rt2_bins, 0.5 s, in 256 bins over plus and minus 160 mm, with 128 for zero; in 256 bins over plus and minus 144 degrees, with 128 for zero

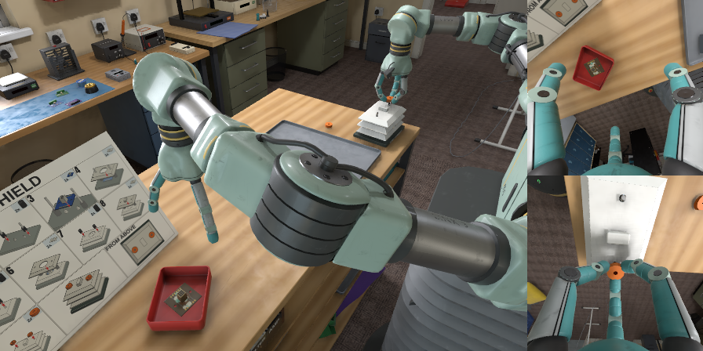R 451 -478 117, 0 0 -100, 85 -52 0, 20, tips 0 -18 146, 16 9 147, -15 9 146. L 578 327 221, 0 0 -100, 0 -100 0, 142, tips 0 82 147, 71 -41 147, -71 -41 147. Base. Camera 208 636 655, 45 -64 -62, -84 -54 -5

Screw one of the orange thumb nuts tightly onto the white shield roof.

0 126 127 127 128 128 128 246 128 128 128 128 128 128 128 128 128 128 128 128 128 128 128 0 128 128 128 128 128 128 128 128 128 128 128 128
